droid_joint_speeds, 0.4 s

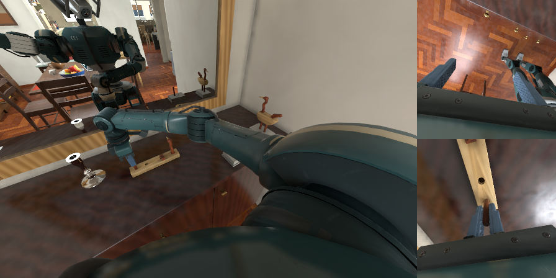R joints 74 8 -77 54 72 -89 -38, 576 -53 68, 0 1 -100, -99 13 0, 11. L joints 99 -6 75 111 76 102 73, 288 500 277, 0 0 -100, 0 -100 0, 110. Torso joints 510. Base. Head -41 42. Camera 93 -54 525, 56 -48 -67, -65 -76 0

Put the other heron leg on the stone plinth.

[0.11, 0.02, 0.07, 0.06, 0.04, -0.15, 0.02, 1.00, 0.00, 0.00, 0.00, 0.00, 0.00, 0.00, 0.00, 0.00, 0.000, 0.000, 0.000, 0.000, 0.00, 0.00]
